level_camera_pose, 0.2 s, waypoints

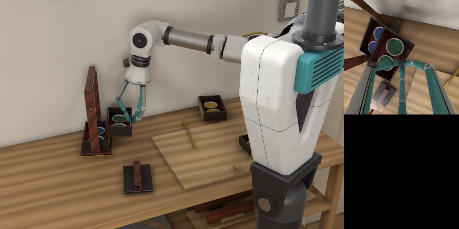R -146 792 1349, -18 98 -2, 98 18 9, 0, tips 0 -7 199, 3 5 199, -4 5 198. Base. Camera 878, -1 50 87, 100 1 0
R464698587482598498598518509000t500500500i500500500m500500500 B500500500

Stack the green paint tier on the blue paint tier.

R461698587482598498598519509036t500525489i473481483m528482484
